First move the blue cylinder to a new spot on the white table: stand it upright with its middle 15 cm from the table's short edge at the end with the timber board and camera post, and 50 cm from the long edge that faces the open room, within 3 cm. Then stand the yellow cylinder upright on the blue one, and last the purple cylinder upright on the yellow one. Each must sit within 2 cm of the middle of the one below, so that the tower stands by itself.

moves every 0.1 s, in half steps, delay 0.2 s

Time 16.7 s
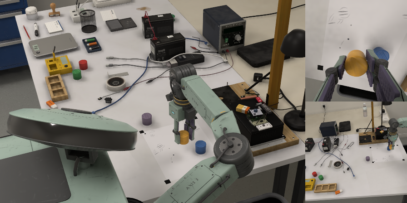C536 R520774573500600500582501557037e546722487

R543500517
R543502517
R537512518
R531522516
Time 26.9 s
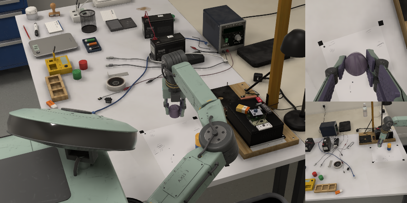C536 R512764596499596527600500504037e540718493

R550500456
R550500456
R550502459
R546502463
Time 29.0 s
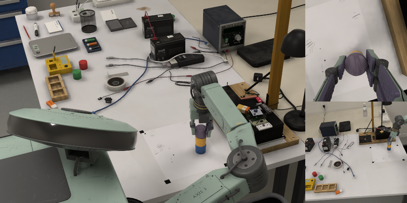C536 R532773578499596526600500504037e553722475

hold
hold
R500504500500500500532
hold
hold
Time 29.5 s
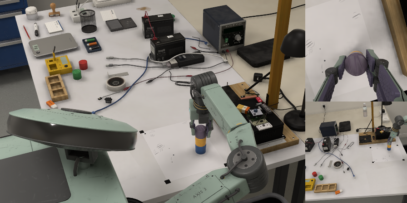C536 R532773578499596527600500504038e553722475

hold
hold
hold
hold
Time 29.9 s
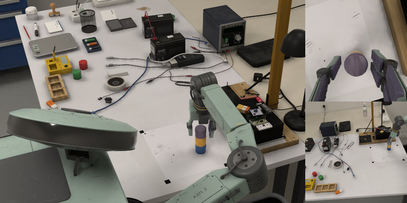C536 R532774578499596527600500504067e553722475

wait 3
R498494499500500500503
R500486497500500500511
R501474493
R499464489500500500515
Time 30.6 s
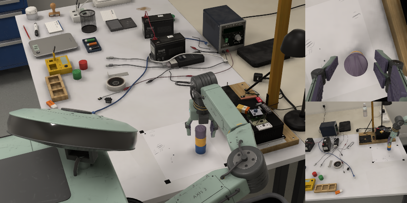C536 R532773578499596527600500504072e553722474

R500454487
R500450487500500500515e498490496
R500448487e503504500
R500448487499500502516e503508503
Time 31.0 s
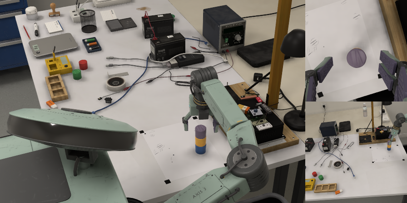C536 R532765576499596527600500503091e553718472

R502448486e499498502
R502448486498500499514
R502452486
R500456487500500500507
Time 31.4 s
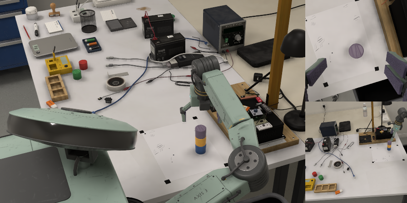C536 R532753573499596526600500503110e553718472

R501468490
R499480494
hold
hold
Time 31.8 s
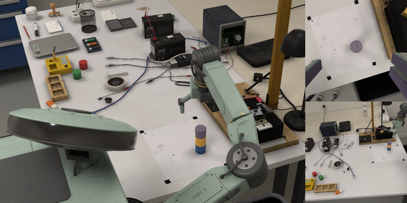C536 R532745571499596527600500503119e552714471

hold
hold
hold
hold
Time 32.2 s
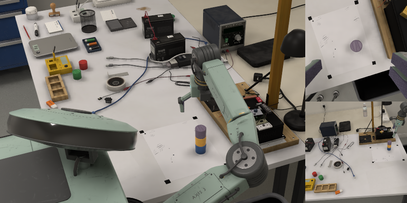C536 R532745571499596526600500503119e552714471

hold
hold
hold
hold
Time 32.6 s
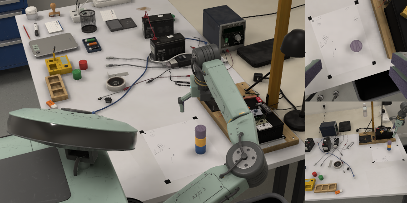C536 R532745571499596526600500503119e552714471

hold
hold
hold
hold
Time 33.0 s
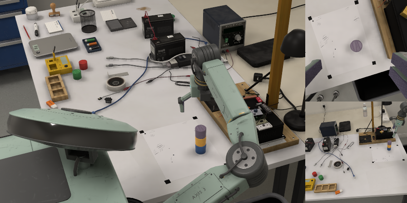C536 R532745571499596526600500503119e552714471

done
